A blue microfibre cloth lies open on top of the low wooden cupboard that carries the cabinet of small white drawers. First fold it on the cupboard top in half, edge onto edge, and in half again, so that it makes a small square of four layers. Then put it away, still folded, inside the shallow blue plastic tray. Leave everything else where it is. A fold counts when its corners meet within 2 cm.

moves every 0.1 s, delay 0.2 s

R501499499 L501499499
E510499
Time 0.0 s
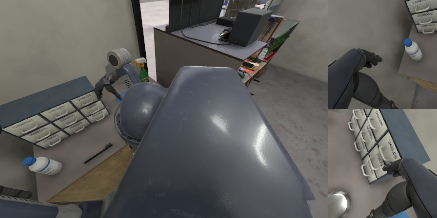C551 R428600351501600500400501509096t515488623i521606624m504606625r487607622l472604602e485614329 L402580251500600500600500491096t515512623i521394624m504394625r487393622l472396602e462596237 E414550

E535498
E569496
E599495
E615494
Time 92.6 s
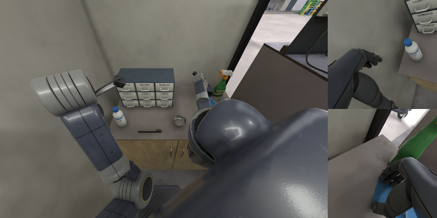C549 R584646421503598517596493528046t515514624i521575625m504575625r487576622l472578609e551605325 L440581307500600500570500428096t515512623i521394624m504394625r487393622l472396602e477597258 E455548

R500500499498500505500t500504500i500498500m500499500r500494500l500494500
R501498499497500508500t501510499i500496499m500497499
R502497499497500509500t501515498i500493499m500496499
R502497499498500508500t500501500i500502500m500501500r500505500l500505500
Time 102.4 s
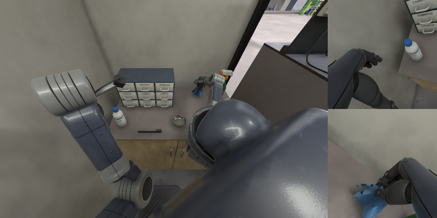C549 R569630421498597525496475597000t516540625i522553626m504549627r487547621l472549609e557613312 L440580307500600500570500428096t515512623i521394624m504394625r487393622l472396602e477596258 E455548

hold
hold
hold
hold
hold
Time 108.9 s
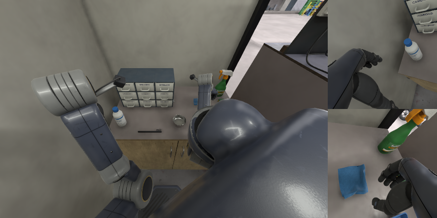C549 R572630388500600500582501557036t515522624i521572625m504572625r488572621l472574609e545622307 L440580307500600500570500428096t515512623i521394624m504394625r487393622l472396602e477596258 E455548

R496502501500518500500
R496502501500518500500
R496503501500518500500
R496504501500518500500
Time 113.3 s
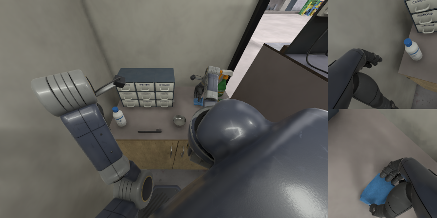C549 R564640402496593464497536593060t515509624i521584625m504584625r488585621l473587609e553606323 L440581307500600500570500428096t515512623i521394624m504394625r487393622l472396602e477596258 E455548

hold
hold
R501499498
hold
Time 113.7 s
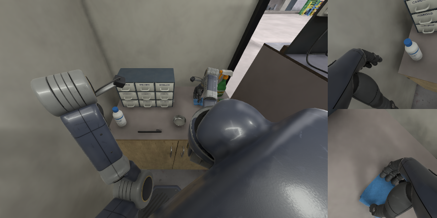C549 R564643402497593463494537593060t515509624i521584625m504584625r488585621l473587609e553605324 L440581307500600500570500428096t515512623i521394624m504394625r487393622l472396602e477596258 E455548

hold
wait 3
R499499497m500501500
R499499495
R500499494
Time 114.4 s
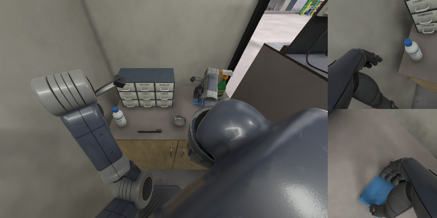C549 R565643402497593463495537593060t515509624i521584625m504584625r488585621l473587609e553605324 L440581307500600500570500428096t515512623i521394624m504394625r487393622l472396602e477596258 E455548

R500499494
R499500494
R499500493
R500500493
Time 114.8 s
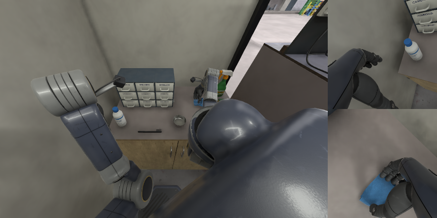C549 R564643400497593463495537593060t515509624i521584625m504585625r488585621l473587609e553607322 L440581307500600500570500428096t515512623i521394624m504394625r487393622l472396602e477596258 E455548

R500500493
R499500495m500500501
hold
R500500498
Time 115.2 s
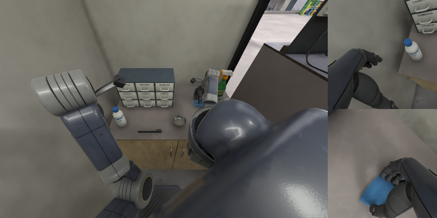C549 R564643398497593463495537593060t515509624i521584625m504584625r488585621l473587609e553608321 L440581307500600500570500428096t515512623i521394624m504394625r487393622l472396602e477596258 E455548

hold
Rm501501500
R500495498501500500500t500509500i500492500m500492500r500492500l500493500
R500489497503501500500t500513500i500488500m500488500r500488500l500489500
R500486495505503500500t500512500i500488500m500488500r500488500l500490500
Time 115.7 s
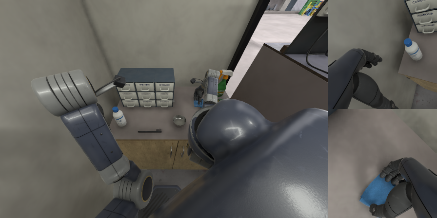C549 R564643397497593463495537593059t515510624i521584625m504583625r488584621l473586610e553609321 L440581307500600500570500428096t515512623i521394624m504394625r487393622l472396602e477596258 E455548

R501490492508504500500t500510500i500490500m500495500r500490500l500490499
R502494489511506500500t500502500i500495500m500495500r500495500l500497500
R502496486512508499500t500502500i500496500m500496500r500497500l500496500
R502497485512510498500t500501500m500499500r500495500l500495500
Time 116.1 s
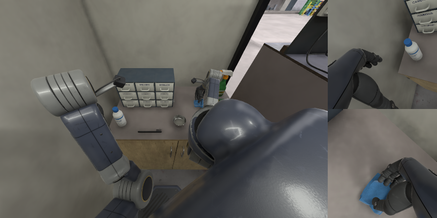C549 R564639396496596473499527596032t515524624i521570626m504571625r488570622l473572609e552612317 L440581307500600500570500428096t515512623i521394624m504394625r487393622l472396602e477596258 E455548

R501498484512510497500t501512498i500493499m500498499r500494500l500493500
R500501485512510497500t500502500i500498500m500499500r500498500l500497500
R500505487511509497500t501509498i500494499m500495499r500496500l500496500
R500509490508507497500t499496501i500503500m500500501r500504500l500503500
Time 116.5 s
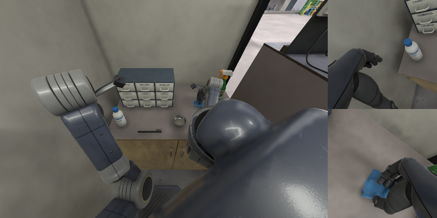C549 R565639390497600492515508599022t516529624i521564625m504568625r488564622l473567609e547622305 L440580307500600500570500428096t515512623i521394624m504394625r487393622l472396602e477596258 E455548

R500511494504504498500m500501500
R499512497l500504500
R499511498
R500507499
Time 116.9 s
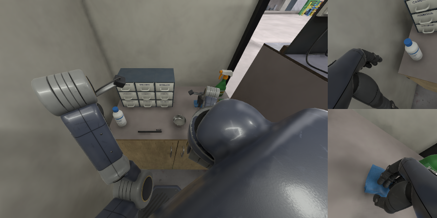C549 R565644388500600502523498597025t515527624i521566625m504567625r488568622l473569609e541628294 L440581307500600500570500428096t515512623i521394624m504394625r487393622l472396602e477596258 E455548

hold
R500500498
hold
hold
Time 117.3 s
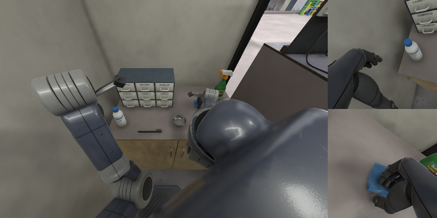C549 R565646388500600502523498597026t515527624i521567625m504568625r488568622l473569609e541628293 L440581307500600500570500428096t515512623i521394624m504394625r487393622l472396602e477596258 E455548

R500499499
Rt500506500i500496500m500496500r500495500l500495500
hold
Rt500506500i500496500m500495500r500495500l500495500
Rt500505500i500496500m500495500r500495500l500494500
Rt500505500i500496500m500495500r500495500l500494500
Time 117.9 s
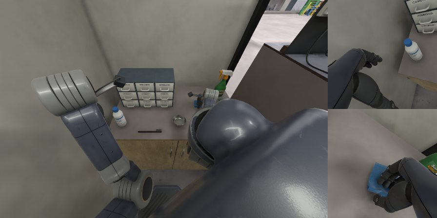C549 R565646387500600502523498597019t515530625i521564625m504565625r488565622l472566609e541628293 L440581307500600500570500428096t515512623i521394624m504394625r487393622l472396602e477596258 E455548

Rt500505500i500496500m500495500r500495500l500494500
Rt500505500i500496500m500495500r500495500l500494500
Rt500505500i500496500m500495500r500495500l500494500
Rt500505500i500496500m500495500r500495500l500494500
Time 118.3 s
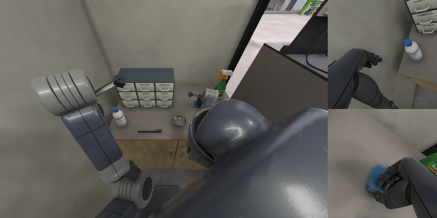C549 R565646387500600502523498597008t515536625i521559625m504559625r488559622l472559609e541628293 L440581307500600500570500428096t515512623i521394624m504394625r487393622l472396602e477596258 E455548

Rt500506500i500495500m500495500r500495500l501494500
Rt500506500i500495500m500495500r500495500
Ri500494500m500495500r500495500
Rt500506499i500493499m500494500r500496500
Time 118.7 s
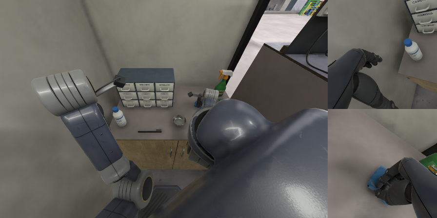C549 R565646387500600502523498597000t515541625i521555626m504553626r487552622l472551610e541628293 L440581307500600500570500428096t515512623i521394624m504394625r487393622l472396602e477596258 E455548

Rt500504498m500497499
Rt502523492i498489495m501494496
Rt504538483i497481492m501490494
Rt507549473i497476487m501487492
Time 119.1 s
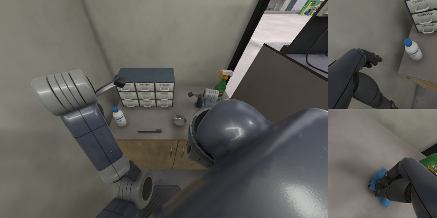C549 R565646387500600502523498597000t515540626i522552626m504550627r487548622l473549610e541628293 L440581307500600500570500428096t515512623i521394624m504394625r487393622l472396602e477596258 E455548

hold
Ri496477488
hold
hold
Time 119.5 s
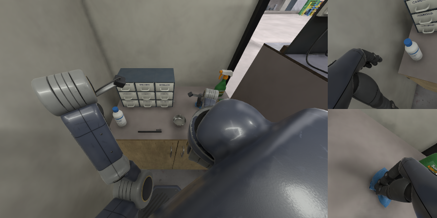C549 R565646387500600502523498597000t515545625i522552626m505551626r487547622l473549610e541628293 L440581307500600500570500428096t515512623i521394624m504394625r487393622l472396602e477596258 E455548

hold
Ri496474487
hold
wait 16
Rt506541475
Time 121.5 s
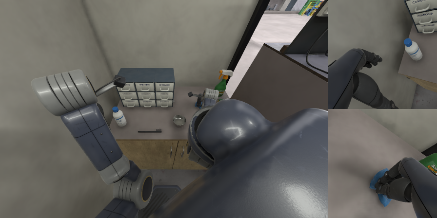C549 R565646387500600502523498597000t515547624i522554627m505553627r487547622l473549610e541628293 L440581307500600500570500428096t515512623i521394624m504394625r487393622l472396602e477596258 E455548

hold
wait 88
Rt504536479i496473488m500486493
R500499499501501499500t502529485i496477490m500488494
R500495499503501499500t502525488i497479492m500490495
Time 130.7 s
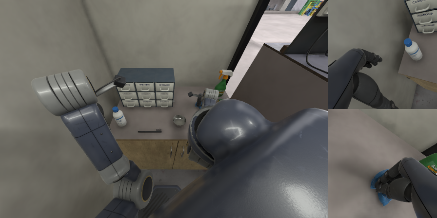C549 R565646387500600502523498597000t516550624i523556627m505551626r487547622l473549610e541628293 L440581307500600500570500428096t515512623i521394624m504394625r487393622l472396602e477596258 E455548

R500491498504500499500t502521491i497481493m501491496
R500490498505500499500t501519492i498482493m500492496
R500490498505500499500t501517493i502483494
R500490498505500499500t501516493i499484494m501493496
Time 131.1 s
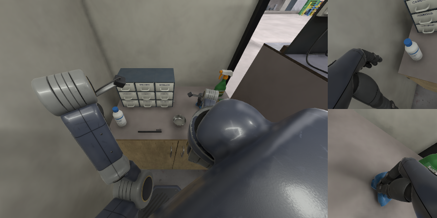C549 R565644387502600506524493597000t516549624i519556627m504551627r487547622l473549610e540629292 L440581307500600500570500428096t515512623i521394624m504394625r487393622l472396602e477596258 E455548

R500491498505500498500t501515494i498486495
R500494498503500499500t501514494
Rt500514495
Rt500513495m500494497
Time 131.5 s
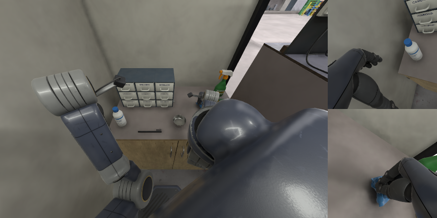C549 R565640387504599513524486596000t516549624i522556627m504551627r487547622l473549610e539630290 L440581307500600500570500428096t515512623i521394624m504394625r487393622l472396602e477596258 E455548

Ri499486495
hold
hold
hold
R499502498
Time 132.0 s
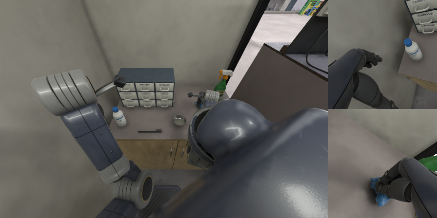C549 R565640387504599514524486596000t516549624i523555627m504551627r487547622l473549610e539630290 L440581307500600500570500428096t515512623i521394624m504394625r487393622l472396602e477596258 E455548

R499505497499500500500
R498507497
R498507497499500501500
R498506496498500501500
R499506496
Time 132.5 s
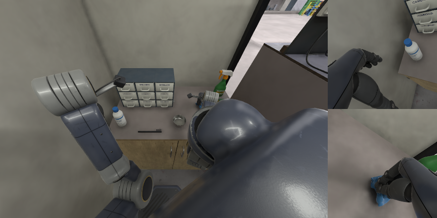C549 R564643387503599512524487596000t516549624i523555627m504551627r487547622l473549610e538630288 L440581307500600500570500428096t515512623i521394624m504394625r487393622l472396602e477596258 E455548

Rt500512495
hold
hold
R500499499
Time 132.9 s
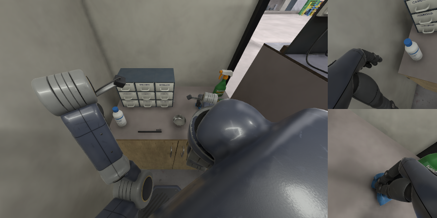C549 R564645386503599511524489597000t516549624i523555627m504551627r487547622l473549610e537630288 L440581307500600500570500428096t515512623i521394624m504394625r487393622l472396602e477596258 E455548

Rt500510496i498489496m501496497r500501500l499501500
Rt499499499i499496498m500502498r500507500l498507501
Rt499487500i498505499m500510499r500510500l499512500
Rt499484500i498508499m500512499r500514500l500511500
Rt498482501m500511500
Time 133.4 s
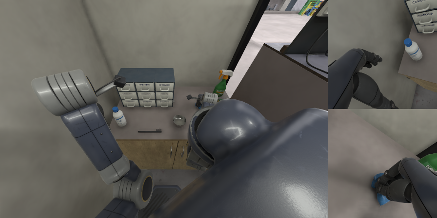C549 R564645386503599511524489597000t517548624i523556627m504552626r487551622l471553610e537630288 L440581307500600500570500428096t515512623i521394624m504394625r487393622l472396602e477596258 E455548

Rt499490500i499504499m500505500l501506499
Rt500496500m500501500
Rr500501500
R500495499499500500500t500501500l500501500
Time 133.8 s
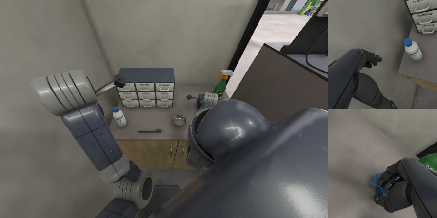C549 R564645386503599511524489597018t515530624i521563625m504564625r487563622l472563609e537630288 L440581307500600500570500428096t515512623i521394624m504394625r487393622l472396602e477596258 E455548

R500488498
R500484498499500501500
R500484497498500501500
R501485497498503501500
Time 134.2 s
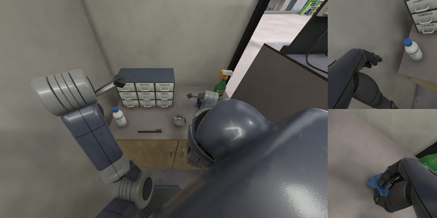C549 R564642386503600509524490597017t515531624i521562625m504563625r487563622l472565609e538630289 L440581307500600500570500428096t515512623i521394624m504394625r487393622l472396602e477596258 E455548

R503486496498507501500
R504487495498511501500
R506488494497515500500
R507489494497517501500
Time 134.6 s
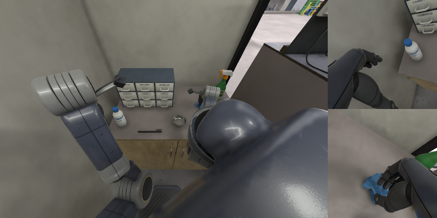C549 R565636385501600506531494595017t515531624i521562625m504563625r487563622l472565609e540629293 L440581307500600500570500428096t515512623i521394624m504394625r487393622l472396602e477596258 E455548

R507490494498518501500e504496508
R507493494498518501500
R507494494498518501500
R507494494498518501500
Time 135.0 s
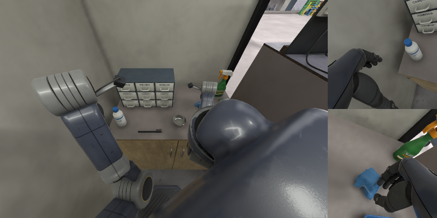C549 R568632382501600502555497584017t515531624i521562625m504563625r487563622l472565609e541627296 L440581307500600500570500428096t515512623i521394624m504394625r487393622l472396602e477597258 E455548

R507494494499518501500
R505496495499514501500
R502498497499507500500
hold
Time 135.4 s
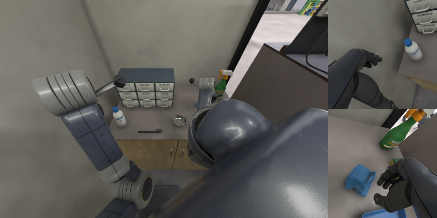C549 R571630380500600500575500566017t515531624i521562625m504563625r487563622l472565609e541626300 L440581307500600500570500428096t515512623i521394624m504394625r487393622l472396602e477597258 E455548

hold
R498504512497502501500t500495500i500505500m500505500r500505500l500505500
R495508525495504502500t500486500i500514500m500513500r500514500l500513500
R495511526494505502500t500479500i500521500m500516500r500521500l500521500
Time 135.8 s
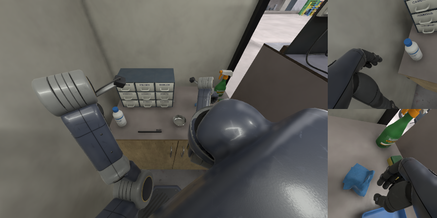C549 R571630380500600499578501563017t515531624i521563625m504563625r487563622l472565609e541625301 L440581307500600500570500428096t515512623i521394624m504394625r487393622l472396602e477597258 E455548

R496513521495505502500t500476500i500524500m500520500r500519501l499522499
R497514516496504503500m500518500r500515500l500515498
R498513512496503503500m500512500r500509499
R499508507l501502499
